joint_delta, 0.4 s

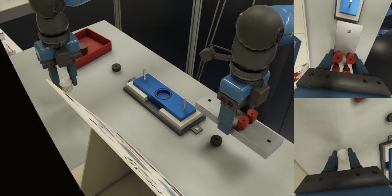R joints -6 35 54 0 -89 -72, 632 -159 78, 0 1 -100, -98 21 0, 34. L joints 2 3 106 0 -109 86, 447 227 107, 0 0 -100, -100 4 0, 56. Torso joints 819. Base. Camera 920 455 608, -51 -54 -67, -73 68 1

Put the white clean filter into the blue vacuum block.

R478465611500423522496 L500500503499497500490 B500500500
